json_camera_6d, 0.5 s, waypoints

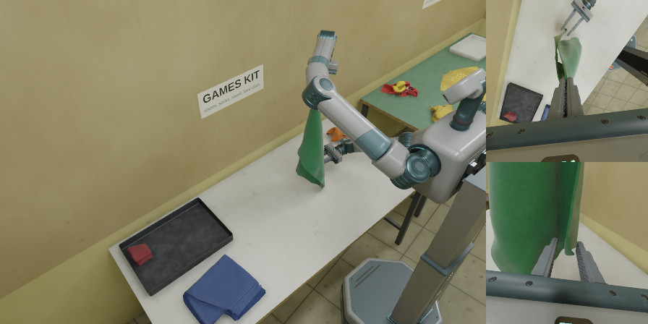R 402 4 2104, -91 38 -16, -38 -63 68, 38. L 350 -314 1683, -1 79 62, 95 20 -23, 3. Base. Camera 1625, -6 -72 -70
{"right": {"position": [0.402, 0.004, 2.104], "rotation": [-0.160, -0.679, -0.716, -0.380, -0.627, 0.680], "gripper": 0.038}, "left": {"position": [0.350, -0.314, 1.683], "rotation": [0.303, -0.584, 0.753, 0.953, 0.195, -0.232], "gripper": 0.003}, "base": [0.000, 0.000, 0.000]}

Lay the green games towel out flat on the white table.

{"right": {"position": [0.403, 0.005, 2.103], "rotation": [-0.160, -0.679, -0.716, -0.380, -0.627, 0.680], "gripper": 0.022}, "left": {"position": [0.350, -0.314, 1.683], "rotation": [0.304, -0.583, 0.754, 0.953, 0.195, -0.233], "gripper": 0.000}, "base": [0.000, 0.000, 0.000]}
